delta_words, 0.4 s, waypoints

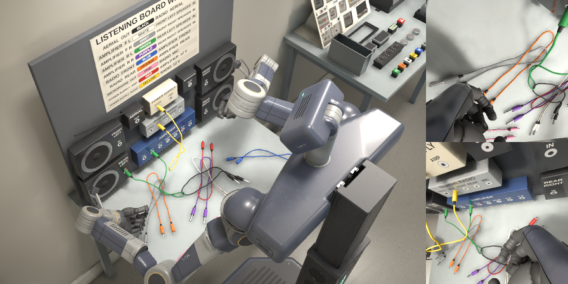R 67 1292 1114, -32 43 -85, -55 64 53, 13, tips 18 27 106, 17 66 108, 7 43 74, -10 40 66, -21 39 60. L -187 1432 820, 93 11 35, 18 -97 -17, 13, tips 17 -27 106, 18 -67 107, 7 -43 74, -10 -40 66, -21 -39 60. Base. Camera 1571, 2 79 62, 100 -2 0

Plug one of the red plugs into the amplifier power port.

R right 0t500500500i500500501m500500500r500500499l500500500 L right 67 down 5 near 21 tipaway 5 cw 19 tipleft 9t499500500i500500500m500500500r500500500l501499500 B500500500
